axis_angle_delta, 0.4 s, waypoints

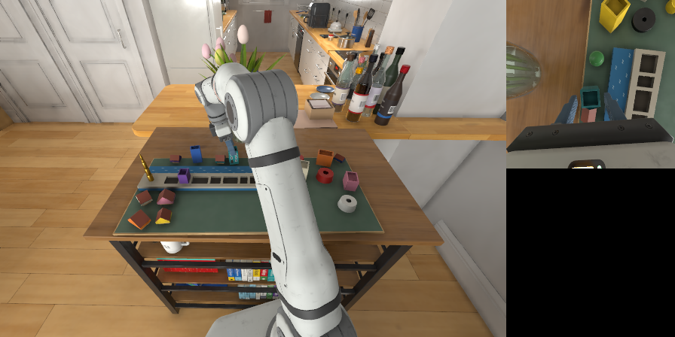R 650 38 79, -2 -24 -97, -100 6 0, 50. Base. Head -15 42. Camera 5 128 553, 72 -19 -67, -26 -97 0

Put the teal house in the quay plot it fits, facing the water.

position: 0.0 0.0 -1.9; rotation: 0.38 0.01 -0.92 0.5; gripper: 2.8
base: 0.1 0.0 0.0
head: 0.4 -0.2
